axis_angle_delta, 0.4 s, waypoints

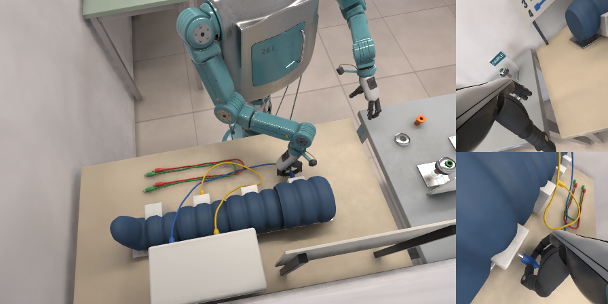R 417 -90 829, 32 27 -91, -35 -85 -38, 5, tips 18 33 106, 19 59 108, 7 45 63. L 340 271 932, 0 0 -100, -100 0 0, 96, tips 15 12 123, 21 -106 124, 4 -106 125. Base. Camera 713 -454 1928, -42 15 -90, 48 88 -7

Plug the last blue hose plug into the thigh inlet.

right position: 0.4 -0.1 0.0; rotation: -0.27 0.00 -0.96 0.1; gripper: 0.0; thumb: 0.2 0.7 -0.3; index: 0.1 -0.9 -0.5; middle: 0.0 0.0 0.0
base: 0.0 0.0 0.0
